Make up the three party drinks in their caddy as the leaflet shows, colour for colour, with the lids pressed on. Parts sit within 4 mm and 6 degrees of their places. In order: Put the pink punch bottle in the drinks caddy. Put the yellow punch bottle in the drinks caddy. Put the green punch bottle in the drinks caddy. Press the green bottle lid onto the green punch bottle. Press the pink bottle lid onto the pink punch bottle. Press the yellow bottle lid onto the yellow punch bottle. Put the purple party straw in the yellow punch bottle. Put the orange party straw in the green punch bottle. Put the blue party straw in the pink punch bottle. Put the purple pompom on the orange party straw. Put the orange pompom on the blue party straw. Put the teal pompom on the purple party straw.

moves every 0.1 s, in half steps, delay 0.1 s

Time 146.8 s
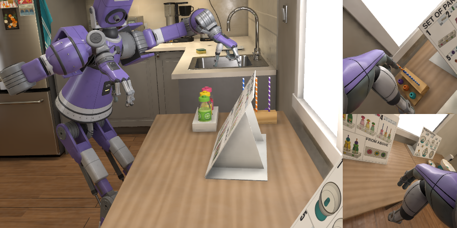C517 R453591573500600501566501425067t515506625i524588626m507588625r490540566e368566568 L556582671500600500410500544069t515510623i516396624m506456581r490460566e522545755

Lm500500496
Lm500500498
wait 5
L506500500t500491502i500508502
L514502497t500485502i500514502
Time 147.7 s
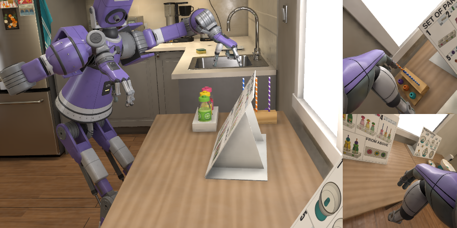C517 R453591573500600501566501425067t515506625i524588626m507588625r490540566e368566568 L556582671500600500410500544071t515512623i515394624m506457574r490460566e522545755

L526500494t500483501i500516501
L538498492t500488500i500512500
L546500491t500489500i500511500
L549502489t500487500i500512500
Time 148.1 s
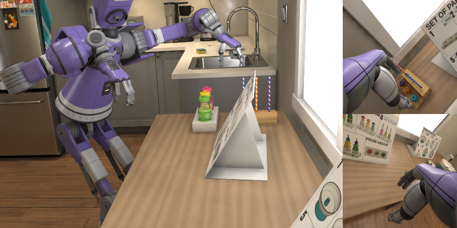C517 R453591573500600501566501425067t515506625i524588626m507588625r490540566e368566568 L562582669500600500410500544043t515493624i515413625m506457574r490460566e523545752

L551502488t500486500i500512500
L551498488t500490500i500512500
L551500488t500492500i500505500
L551500488t500499500i500506500
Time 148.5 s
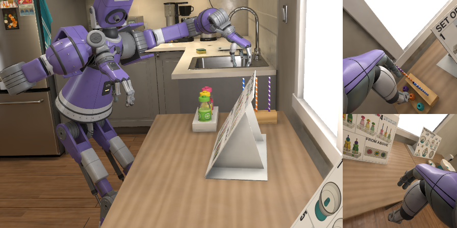C517 R453591573500600501566501425067t515506625i524588626m507588625r490540566e368566568 L573582667500600500410500544021t515479625i515428626m506457574r490460566e525545747

L551500487t500497500i500503500e510492470
L549500487t500497499i500506499r500500499
L549500489t501486497i502515496m500500497r500500497
L549504489t500499500i499500500m500499500r499500500
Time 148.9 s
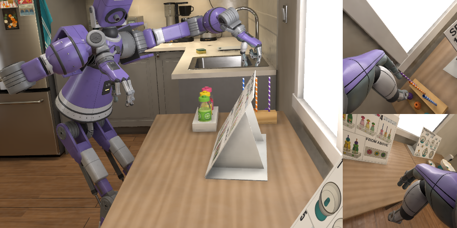C517 R453591573500600501566501425067t515506625i524588626m507588625r490540566e368565568 L582582665500600500410500544016t515476624i515432625m506457574r490460566e527544742

L549500489i499496501m500500501
L549502487i499492502m500500502
L544506487
L536516488
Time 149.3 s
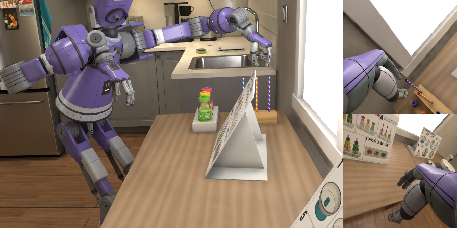C517 R453591573500600501566501425067t515506625i524588626m507588625r490540566e368565568 L593582662500600500410500544014t515474624i515433625m506457574r490460566e529545735

L527530492
L517536495
L509530496
L507518497
